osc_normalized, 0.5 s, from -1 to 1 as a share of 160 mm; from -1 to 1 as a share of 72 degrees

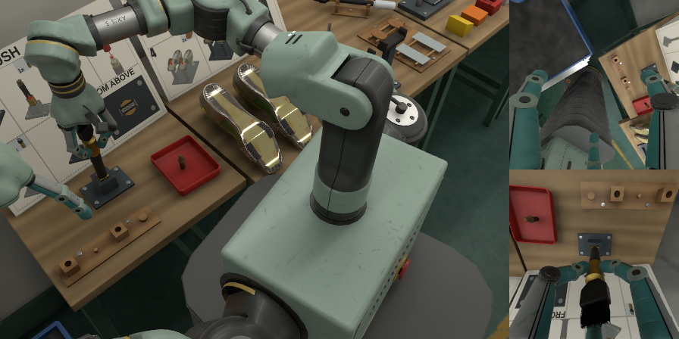R 552 -16 148, 1 0 -100, 68 73 0, 21, tips 0 -16 146, 16 9 146, -18 10 146. L 386 219 308, -1 -1 -100, 97 -23 0, 142, tips 0 82 147, 71 -41 147, -71 -41 146. Base. Camera -93 349 895, 36 -51 -78, -83 -56 -1

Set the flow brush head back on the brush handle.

[0.000, 0.000, 0.000, 0.000, 0.000, 0.000, 0.59, 0.006, -0.051, 0.008, 0.064, 0.014, 0.011, -0.087, 0.053, 0.027, 0.000, 0.000, 0.000, 0.000, 0.000, 0.000, -1.00, 0.000, 0.000, 0.000, 0.000, 0.000, 0.000, 0.000, 0.000, 0.000, 0.000, 0.000, 0.000]
